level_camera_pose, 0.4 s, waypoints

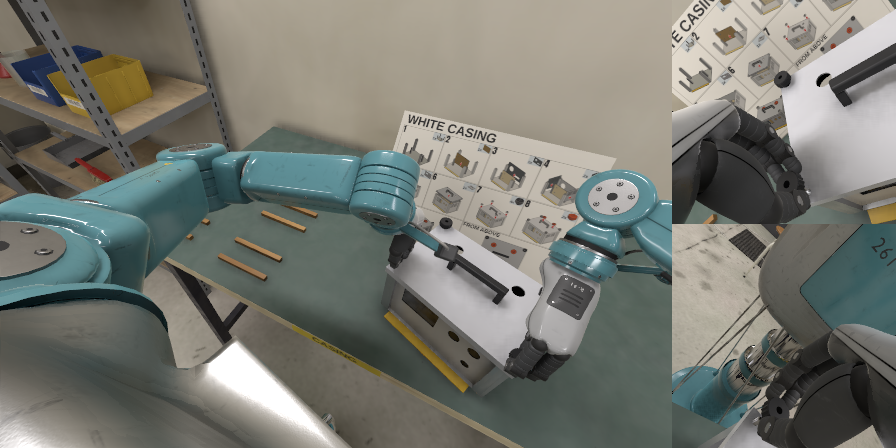R 255 418 148, -6 100 -7, -64 -9 -77, 16, tips 15 31 123, 23 61 125, 6 63 125. L 108 419 319, -5 99 -9, -49 -11 -86, 15, tips 16 -33 124, 24 -62 124, 6 -65 124. Base. Head 39 47. Camera 1441, 0 73 69, 100 0 0
R564605287494600493436491423016t500500500i500500500m500500500 L527605330495599491451489414015t500500500i500500500m500500500 B500500500 E500500

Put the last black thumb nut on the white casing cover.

R564606287494600493436491423001t501518494i499494498m500488495 L527606329495599491451489414001t501479492i499508498m500512495
